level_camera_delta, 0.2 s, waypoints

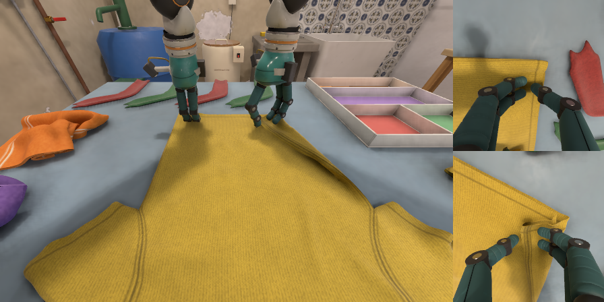R 98 205 356, -1 100 -1, 87 2 49, 30, tips 0 -24 145, 12 23 146, -12 23 146. L -87 209 387, 0 99 15, 0 -15 99, 6, tips 0 12 146, 12 -11 146, -12 -11 146. Base. Head 0 41. Camera 228, 0 66 75, 100 0 0

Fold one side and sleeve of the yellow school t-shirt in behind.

R500502500t500499501i500500500m500500500 L500501500500500500501t500500500i500500501m500500500 E500500
